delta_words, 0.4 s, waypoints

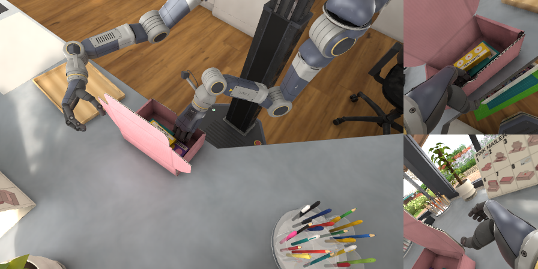R -271 665 429, 72 35 -59, -63 0 -77, 57, tips 15 11 124, 21 83 126, 4 82 126, -12 83 122, -27 85 109. L 26 783 487, 5 99 14, 68 -14 72, 43, tips 15 -17 125, 21 -75 125, 4 -75 125, -12 -77 121, -28 -79 109. Base. Camera 1554, 10 86 51, 99 -11 0

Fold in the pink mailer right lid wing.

R right 19 up 1 away 18 tipaway 0t500500500i500500500m500501500r500500500l500500500 L right 2 down 6 away 1 tipright 1 open 7t500500500i501494501m500494502r500500500l500500500 B500500500
